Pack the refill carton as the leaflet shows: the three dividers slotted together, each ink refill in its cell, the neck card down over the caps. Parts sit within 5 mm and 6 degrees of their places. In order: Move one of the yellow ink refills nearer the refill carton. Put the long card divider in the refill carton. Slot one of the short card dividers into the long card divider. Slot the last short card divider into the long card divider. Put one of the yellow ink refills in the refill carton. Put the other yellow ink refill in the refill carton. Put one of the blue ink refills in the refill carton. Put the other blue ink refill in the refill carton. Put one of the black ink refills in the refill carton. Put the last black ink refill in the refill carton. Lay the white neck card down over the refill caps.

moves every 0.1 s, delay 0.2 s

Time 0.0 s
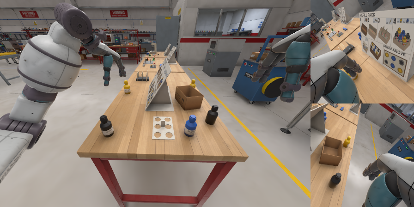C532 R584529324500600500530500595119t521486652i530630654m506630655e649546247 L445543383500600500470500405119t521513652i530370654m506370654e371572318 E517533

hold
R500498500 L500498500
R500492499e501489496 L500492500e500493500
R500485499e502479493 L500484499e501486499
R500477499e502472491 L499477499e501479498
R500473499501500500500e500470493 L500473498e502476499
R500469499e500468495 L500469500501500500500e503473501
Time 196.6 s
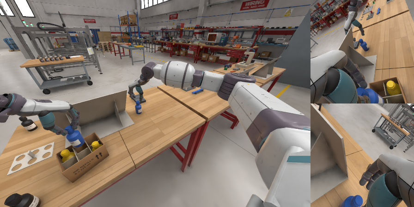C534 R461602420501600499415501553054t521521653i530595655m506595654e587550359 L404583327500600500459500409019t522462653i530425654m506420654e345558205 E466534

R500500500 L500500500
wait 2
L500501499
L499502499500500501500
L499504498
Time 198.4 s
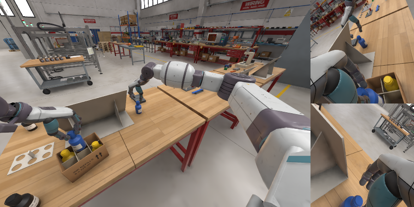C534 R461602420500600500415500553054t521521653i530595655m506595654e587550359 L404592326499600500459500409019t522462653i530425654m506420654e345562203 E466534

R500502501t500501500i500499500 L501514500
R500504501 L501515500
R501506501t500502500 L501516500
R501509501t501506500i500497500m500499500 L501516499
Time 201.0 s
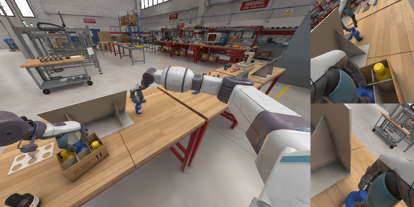C534 R462611421500600500415500553027t522534653i530582654m506581654e587554359 L404610326499600500459500409024t521465653i530423654m505418654e346570200 E466534

Rt500503499i500499499m500500499 Li500497500m500501500
Rt500509497i500496498m500499498 Li500497500
Rt501515495i500492497m500497498 Lt500501500i500497500m500501500
R500500500t501515496i500490498m500495499
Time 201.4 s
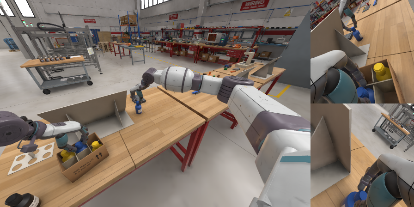C534 R462611421500600500415500553023t522535653i530579654m506579654e587554359 L404610326499600500459500409029t521467653i530419654m505416654e346570200 E466534

hold
Rt501508498i499494498m500496499 L500500500
hold
hold
hold
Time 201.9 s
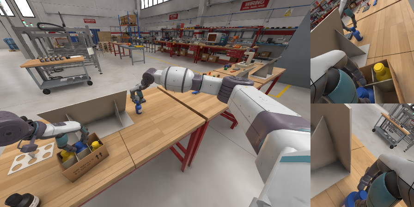C534 R462611421500600500415500553021t522537653i530579654m506579654e587554359 L404610326499600500459500409030t521468653i530417654m505417654e346570200 E466534

R500499500 L500499500
R500498500 L500497500
R500495500 L500494500e498494500
R500491499 L500492500
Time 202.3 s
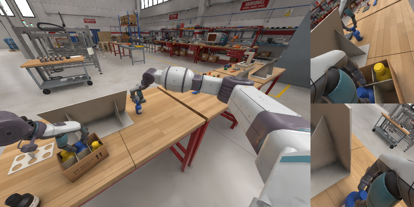C534 R462611420500600500415501553021t522537653i530579654m506578654e587554358 L404610326499600500459500409030t521468653i530417654m505417654e346570200 E466534

R502486497 L500489500
R505481494 L501487499
R509476489t501510498i500493499e513489496 L500485497
R512473484t501511497i500492498m500496498e516487495 L498485494
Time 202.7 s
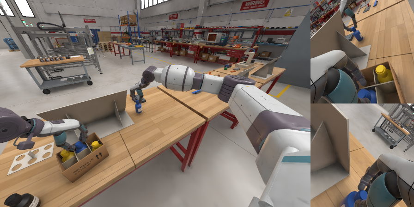C534 R463606419500600500415500553021t522537653i530579654m506578654e589552358 L404606326499600500459500409030t521468653i530417654m505417654e346567201 E466534

R515471477500499500500t501513497i500491498m500495498e520488493 L495484490
R517472471500498500500t501514496e524489491 L492485485i500499500m500499500
R518472467500497500500t501515496i499490497m501494498e526490489 L490485482
R518474464499495500500e524490489 L489488480t500502500i500498500m500498500
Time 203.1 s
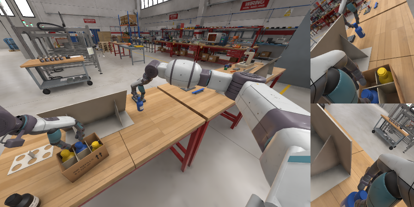C534 R469595411500600501415500552021t522537653i530578654m505578654e597547355 L402599323499600500459500409030t521468653i530417654m505417654e345564197 E466534

R517475459499493500500 L488489477
R515478456499491499500 L487493474t500503500i500498500m500498500
R510481455499490499500 L487495472500499500500
R504484457499489500500 L486498472500498500500t500502500i500498500m500498500
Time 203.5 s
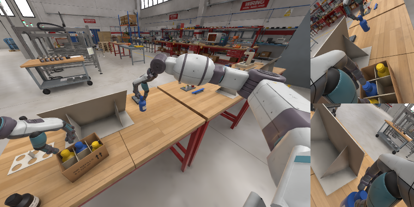C534 R475585395500600501410500544020t522537653i530578654m506578654e607544350 L397595314499600501459500409034t521470653i530415654m505414654e343561187 E466534

R496487458499488500500 L486501471t500502500i500498500m500498500
R488489459499488499500e495495503 L486502471499499499500t500502500i500498500m500498500
R476493460499488499500e485494509 L486502472499498499500t500503500i500497500m500497500
R466496461499487500500 L485502473
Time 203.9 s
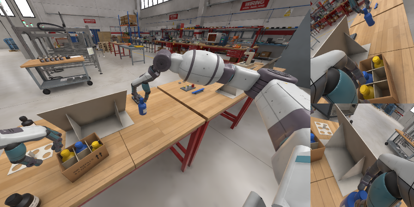C534 R475580380500600501405499532020t522537653i530578654m506578654e611544348 L392595303499600501460500408039t521472653i530413654m505412654e343559177 E466534

R460498463499487500500 L484501473t501503500i500497500m500497500
R460499464499487500500 L484501473499499500500
R462499462499487500500 L485500472500498500500t500504500i500497500m500497500
R464500460499487500500e463500515 L486501471500498500500t500502500
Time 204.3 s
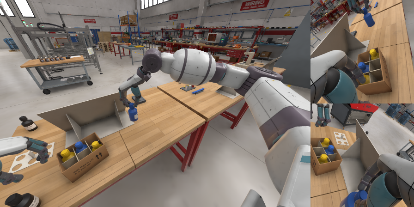C534 R460578363500600501401500513020t522537653i530578654m506578654e598543355 L386595291499600500462500407045t521475653i530409654m505409654e346555159 E466534

R465500460500488500500e463498513 L488502472500498499500t500503500i500497500m500497500e509486466
R465500462500488500500e462498512 L489505475
R462499463500487501500e458501512 L490507482t500502500
R461501463499487500500e453502511 L493513488
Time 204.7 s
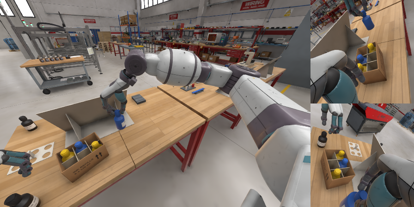C534 R446578347501600501400501495020t522537653i530578654m506578654e583543361 L381596280500600501465501406052t521478653i530406654m505405654e349551145 E466534

R460499464499487500500e453501510 L496511495
R461497465500488501500e453498507 L497508498
R463502464500488500500e453502506 L501509498
R465500465500489501500e454501503 L501503499500499500500
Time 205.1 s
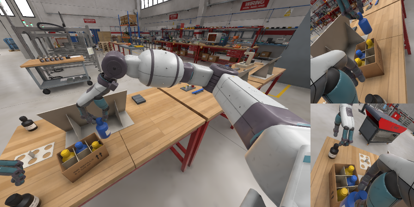C534 R430578332501600500403501477020t522537653i530578654m506578654e564543364 L379601276500600500465500406053t521479653i530405654m505405654e351550141 E466534

R470502470500491500500
R476504476500494500500
R483506484500496501500
R490507490
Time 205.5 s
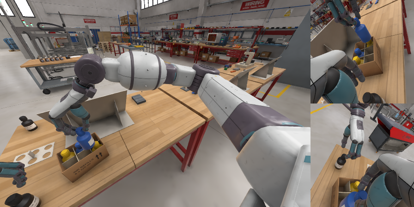C534 R418579320501600501406501465020t522537653i530578654m506578654e547543365 L379602276500600500466500406053t521479653i530405654m505405654e351550141 E466534

R495506496499499501500
R498506498
R499505499 L500500500
R499504499
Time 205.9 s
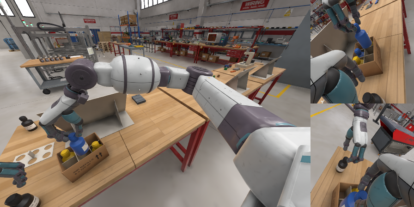C534 R414582317500600500407500463020t522537653i530578654m506578654e543546365 L379601276500600500466500406053t521479653i530405654m505405654e351550141 E466534

hold
R500501500
hold
hold
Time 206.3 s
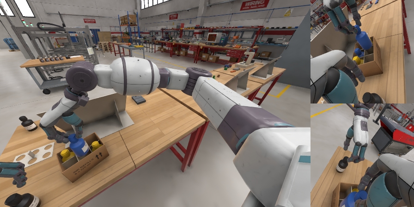C534 R414583317500600500407500463020t522537653i530578654m506578654e543546365 L379602276500600500466500406053t521479653i530405654m505405654e351550141 E466534

hold
R499500500
R499501500501500500500
R498503501
R497504501
R497506501
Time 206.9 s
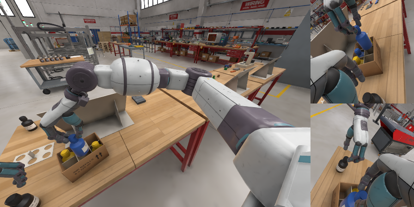C534 R414584317500600501407500463020t522537653i530578654m506578654e543546365 L379602276500600500466500406053t521479653i530405654m505405654e351550141 E466534

R498506501
R499507500
R500507500e501500500
R501507499
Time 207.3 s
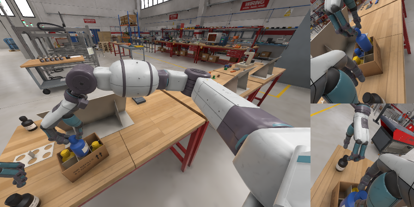C534 R413586317500600501407500463020t522537653i530578654m506578654e542548365 L379602276500600500466500406053t521479653i530405654m505405654e351550141 E466534

R501506499
R500506499
R500506500
R500508500
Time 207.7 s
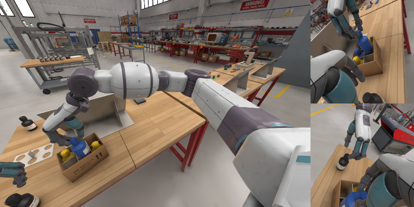C534 R413589317500600501407500463020t522537653i530578654m506578654e543549365 L379602276500600500465500406053t521479653i530405654m505405654e351550141 E466534

R500510500
R500512500
R500513500 L500501500
R500515500 L500503500
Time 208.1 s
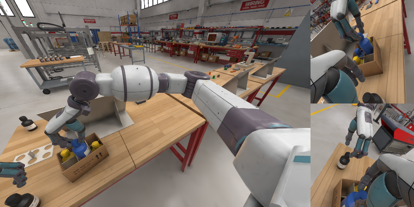C534 R413592317500600501407500463020t522537653i530578654m506578654e543550365 L379602276500600500466500406053t521479653i530405654m505405654e351550141 E466534

R500517500 L500506500t500498500i500501500m501501500
R500517500 L500508499i499500500
R500517500e502504500 L500510499t501494500i499503500m500502500
R500516500e502504500 L499511499t500498500i500502500m500502500
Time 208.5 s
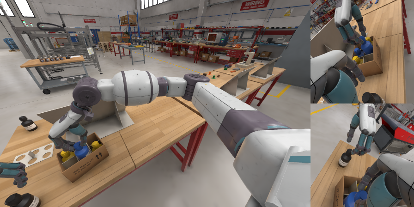C534 R413599317500600501407500463020t522537653i530578654m506578654e543555365 L379603276500600500465500406052t521478653i530406654m506405654e351550141 E466534

R500516499 L499511499i500501500m500501500
R500515498 L499510500t500494500i500503500m500502500
R500512499 L499510501t500499500i500502500m500502500
R500509500 L499508501i500500501m500501500
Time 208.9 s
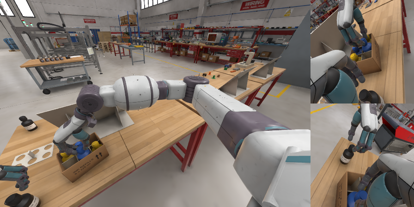C534 R413606317500600501407500463020t522537653i530578654m506578654e544557364 L379607276500600500465500406047t522475653i530408654m506407654e351551141 E466534

R500507500 L500506501t500496500i500503500m500503500
R500504500 Lt500500501i500502500m500502500
R500502500 Lt500497500i500503500
Lt500503500i500499500
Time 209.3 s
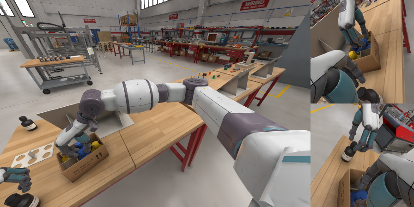C534 R413610317500600501407500463020t522537653i530578654m506578654e544559364 L378610276500600500465500406040t522471653i530410654m506410654e351552141 E466534

Lt500502500i500499500
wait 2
R500502500 Lt500498500i500501500m500501500
R500503500t501511498i500492498m500496499 Lt500495500i500505500m500504500
Rt500504499i500497499m500499499 Lt500495500m500504500
Rt500499500i500501500m500501500 Lt500495500i500505500m500504500
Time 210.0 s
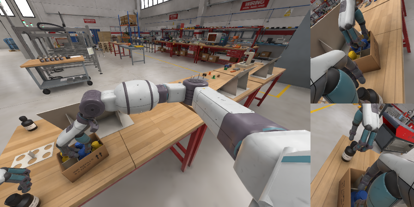C534 R413610317500600501407500463020t521537653i530578654m506578654e544559364 L378610276500600500465500406040t522472653i530411654m506411654e351552141 E466534

Lt500496500i500505500m500504500
Ri500501500m500501500 Lt500496500i500505500m500504500
Rt500499500i500501500m500501500 Lt500496500i500505500m500504500
Rt500497500i500503500m500503500 Lt500496500i500505500m500504500
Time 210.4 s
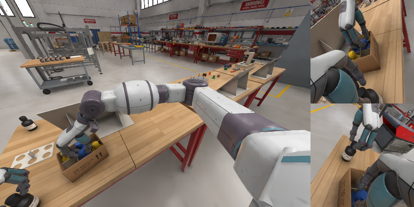C534 R413610317500600501407500463024t521535653i530580654m506579654e544559364 L379610276500600500466500406028t522466653i530418655m506417654e351552141 E466534

Ri500504500m500503500 Lt499500500i500505500m500504500
Ri500503500m500503500 Lt500497499i500502499m499500500
Rm500502500 Lt500490497i500505498m500501499
Lt501483495i500507497m500503498
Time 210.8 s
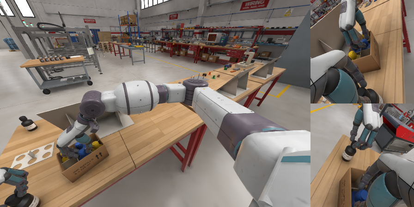C534 R413610317500600501407500463030t521532653i530583654m506582654e544559364 L378610276500600500466500406023t522466654i530422655m506421655e351552141 E466534

Lt502483495i500510497m501505498
hold
Lt501488497i499507498
Lt501490498i499506499m500504499
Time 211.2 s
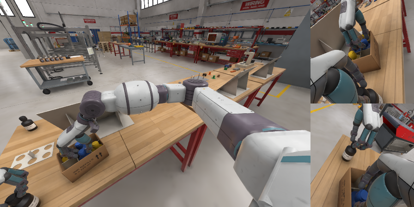C534 R413610317500600501407500463031t521532653i530584654m506584654e544559364 L379610276500600500465500406020t522462653i530423654m506420654e351552141 E466534

hold
R500499500
R500498500 L500499500i500506498
R500496500 L500496499
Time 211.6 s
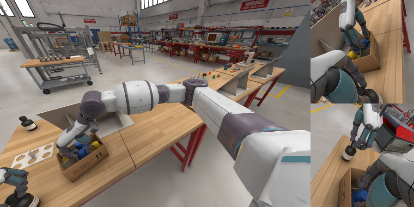C534 R413610317500600501407500463031t521532653i530584654m506584654e544559364 L379610276500600500465500406021t521463653i530423655m506420654e351552141 E466534

R500493500 L501493499
R500489500 L501488500
R501486500 L501484501
R503485502 L502480503
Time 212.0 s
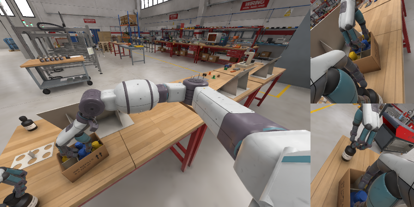C534 R413608317500600501407500463031t521532653i530584654m506584654e544559364 L379608276500600500465500406021t521462653i530423654m506420654e351551141 E466534

R506485505 L504477505t502487497i499507498m500505498
R511484509 L505473508t502486496i499509497
R517484512e518490501 L506471509t502485496m501506498
R523485516t500499500i500501500m500501500e526489501 L506470510
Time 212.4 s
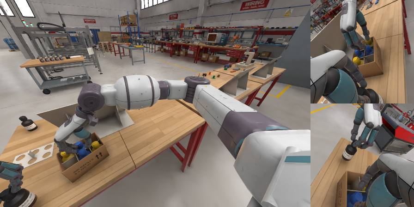C534 R415601319500600501407500463031t521532653i530584654m506584654e546555365 L380599278500600500465500406020t522462653i530423654m505420654e350551143 E466534

R528487518500501500500e531490500 L507468511
R533490520500502500500t500497500i500503500m500503500 L507470513e493497520
R537493519500502499500 L508472515
R540495518500503499500t500496500i500503500m500503500 L510476519500501500500
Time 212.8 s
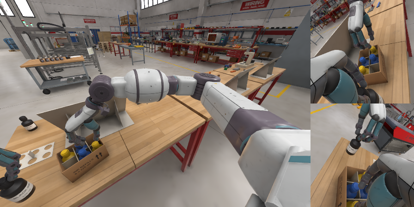C534 R426596325499600501407500464033t521531653i530585654m506585654e559552365 L383587282500600500465500406020t522462653i530423654m506420654e348550150 E466534

R541496516499503499500 L514483523
R541497516499504500500t500497500i500503500m500503500 L517489527500501500500
R541499517500504500500e546495489 L520494530500501500500
R543499518500504500500t500497500i500503500m500503500e547493486 L521496532500502500500
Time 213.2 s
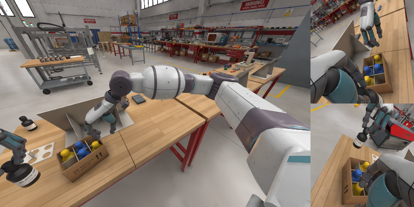C534 R442594332500600501405500468041t521527653i530588654m506589654e577551362 L388579291500600500464500407020t522462653i530423654m506420654e345551162 E466534

R545498519500504499500t500497500i500503500m500503500e548494484 L520497532500502501500
R545498518499503499500t500496500i500503500m500503500e547495482 L520497532500502501500
R543498518499503499500i500503500m500503500 L520499533
R537496517500503500500t501497500i500503500m500503500 L521499534500502500500
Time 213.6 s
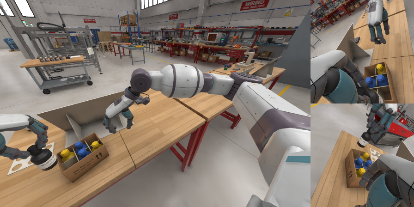C534 R460594340500600501404500473048t521524653i530592654m506592654e597549355 L396578304500600500462500407020t522462653i530423654m506420654e343554180 E466534

R531498513500503499500 L521501534e501503541
R523500509 L522501533501502500500e503501541
R515500506500501499500 L521499533e504501539
R508500503500501500500 L520499532501502500500e506502539
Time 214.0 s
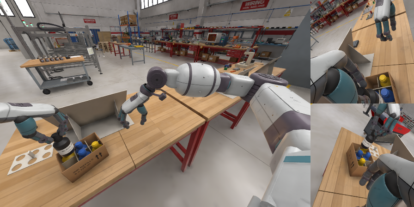C534 R473593345500600501403500477053t522521653i530595654m506595654e610548349 L404578318500600499460499408020t522462653i530423654m506420654e343555198 E466534

L518500530
L515502527
L512503524500501500500
L507504520
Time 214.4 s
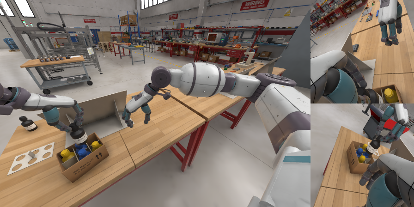C534 R475593346500600500403500478053t522521653i530595654m506595654e612548347 L412578330500600500458500409020t522462653i530423654m506420654e346556212 E466534

L503506514501501500500
L500506508
L500506503
L500505501
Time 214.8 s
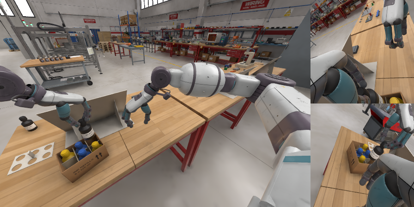C534 R475593346500600501403500478053t522521653i530595654m506595654e612548347 L414581336500600500457500410020t522462653i530423654m506420654e347558218 E466534

L500505500
L500503500
hold
hold
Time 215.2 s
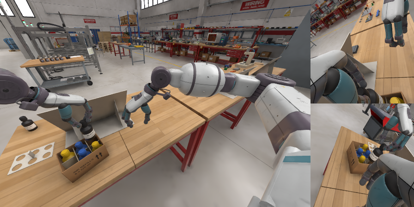C534 R475593346500600501403500478053t522521653i530595654m506595654e612548348 L414583337500600500457500410020t522462653i530423654m506420654e348559218 E466534

hold
L500500500
L500501500
L500504500
L499505499501500501500
L499506498
L500506498
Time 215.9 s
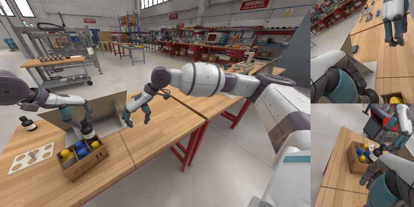C534 R475593346500600501403500478053t522521653i530595654m506595654e612548347 L413584337500600500457500410020t522462653i530423654m506420654e348560218 E466534

L500507499
L500507500
L500507501
L500506501
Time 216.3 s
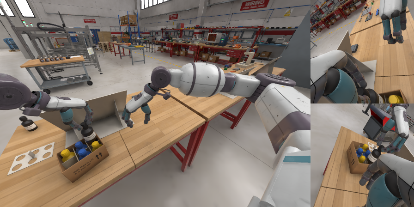C534 R475593346500600501403500478053t522521653i530595654m506595654e612548348 L413587336499600501457501410020t522462653i530423654m506420654e348561217 E466534

L500505502
L500505502e499499499
L500507501
L499508500
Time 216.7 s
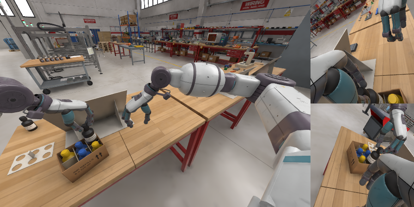C534 R475593346500600501403500478053t522521653i530595654m506595654e612548348 L413589337500600501457501410020t522462653i530423654m506420654e348562217 E466534

L499512500
L498514500
L499516500m500506497
L499516499
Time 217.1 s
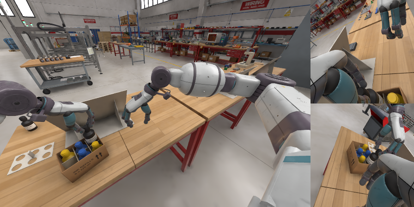C534 R475593346500600501403500478053t522521653i530595654m506595654e612548348 L413593337499600501457501410020t522462653i530423654m506420654e348563216 E466534

L500517499
L500516499
L501516500
L501515500
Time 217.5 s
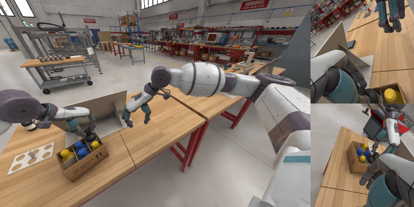C534 R475593346500600501403500478053t522521653i530595654m506595654e612548347 L413599337500600501457501410020t522462653i530423654m506420654e348566215 E466534

L501513500
L501511499
L500509499
L500507500
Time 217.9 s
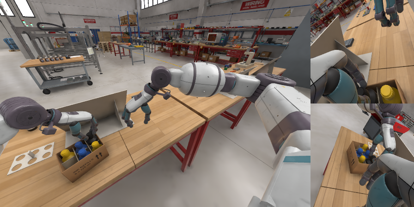C534 R475593346500600501403500478053t522521653i530595654m506595654e612548347 L413606337500600501457501410020t522462653i530423654m506420654e349570214 E466534

L500505501
L500503501
L500501500
hold
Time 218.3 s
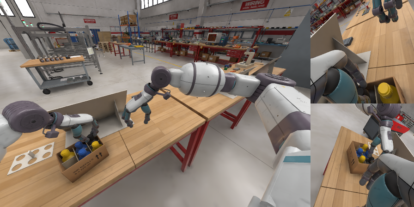C534 R475593346500600501403500478053t522521653i530595654m506595654e612548348 L413609337500600501457501410020t522462653i530423654m506420654e349571214 E466534

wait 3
L500500500t501489497i500506498m500505498
Lt500496499i500502499m500502499
Lt500501500i500499500m500499500
L500500500
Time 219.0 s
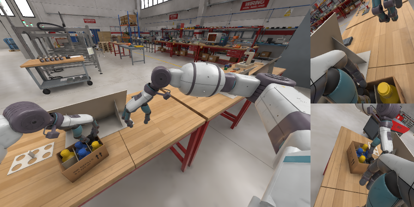C534 R475593346500600501403500478053t522521653i530595654m506595654e612548347 L413609337500600501457501410021t522463653i530423654m505420654e349571214 E466534

Lt500501500i500499500m500499500
Li500499500m500499500
Lt500503500i500497500m500497500
hold
